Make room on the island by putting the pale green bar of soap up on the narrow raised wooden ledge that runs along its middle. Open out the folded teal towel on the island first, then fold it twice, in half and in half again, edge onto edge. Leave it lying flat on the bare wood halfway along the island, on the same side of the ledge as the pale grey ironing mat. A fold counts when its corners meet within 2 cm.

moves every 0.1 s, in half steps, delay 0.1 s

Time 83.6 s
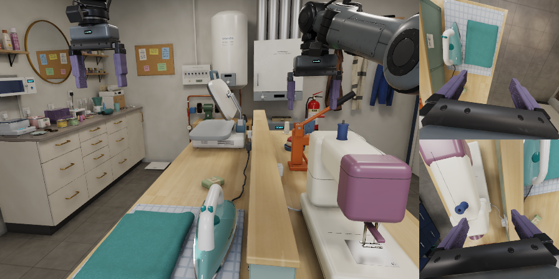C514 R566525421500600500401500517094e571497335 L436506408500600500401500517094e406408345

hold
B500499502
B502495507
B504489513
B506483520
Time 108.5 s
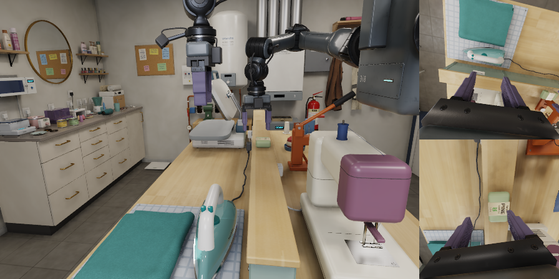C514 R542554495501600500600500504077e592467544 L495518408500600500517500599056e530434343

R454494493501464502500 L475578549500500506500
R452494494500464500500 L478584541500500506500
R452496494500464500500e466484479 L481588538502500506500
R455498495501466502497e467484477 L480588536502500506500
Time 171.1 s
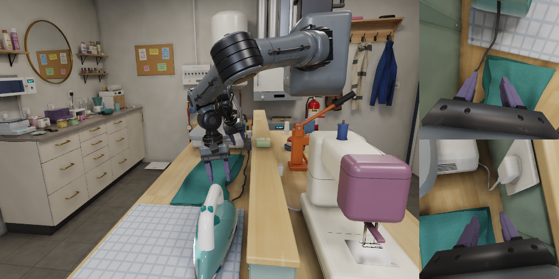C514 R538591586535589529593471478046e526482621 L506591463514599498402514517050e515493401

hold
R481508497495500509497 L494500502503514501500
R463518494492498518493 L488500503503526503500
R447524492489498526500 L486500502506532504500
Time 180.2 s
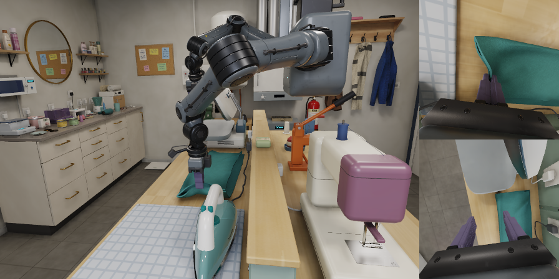C514 R484539593504597525599500483060e536443615 L488600472502599515517485597005e513494403

L496444474492500501500
L492426464490500502500
L493422462487500501500
Re500500500 L492420460486500502500e509454490
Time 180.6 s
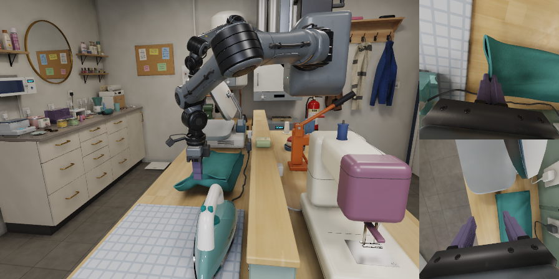C514 R484539593504597525599500483060e536443615 L487588466501600510517490598005e515489400

L492418460486500502500
L493418462486500502500e507450497
L493420462487500499500e508436499
L490420461487500501500e510424504
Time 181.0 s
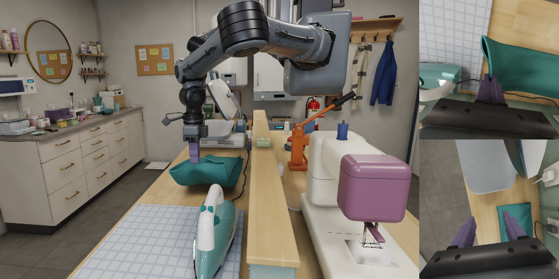C514 R484539593504597525599500483060e536442615 L485570457499600500517501599005e518478397

L493420462486500502500e514418507
L496420474486500502500e511420515
L497426493489500500500e505428524
L502458532e488452533
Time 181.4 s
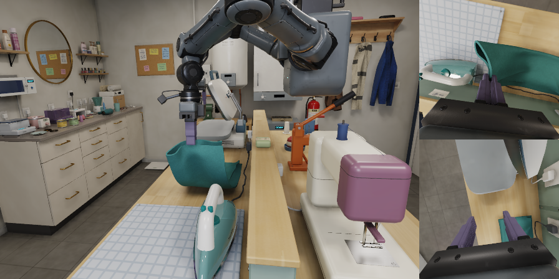C514 R484539593504597525599500483060e536443615 L484552451498600490517510598005e521461398

L511494569504500498500e470480543
L515514589508500499500e463492546
L513516590508500499500
L513518590508500499500
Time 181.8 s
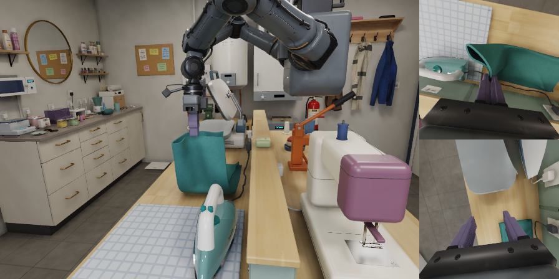C514 R484539593504597525599500483060e536442615 L486550466499600493517507598005e516455407

L515522589510500498500
L513528585508500499500
L513532583506500500500
L512538582
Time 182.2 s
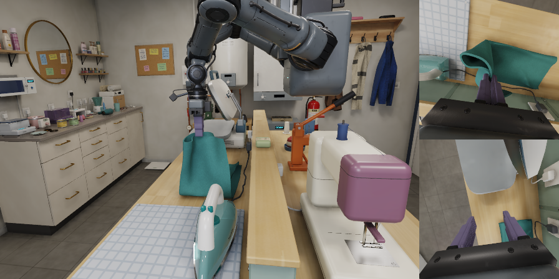C514 R484539593504597525599500483060e536443615 L490556485500600498517502599005e508456419

L512542577504500498500
L511546575
L513550573
L512552571
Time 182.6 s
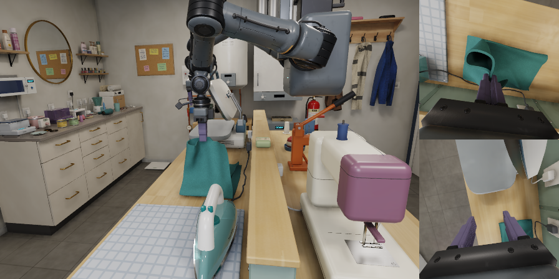C514 R484539593504597525599500483060e536443615 L492566502501600499517500599005e500462435

L510550567
L509542559
L506532547
L504518524
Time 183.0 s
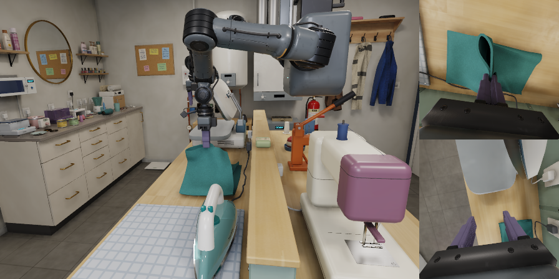C514 R484539593504597525599500483060e536443615 L495576516501600500517500599005e495470450

hold
hold
hold
hold
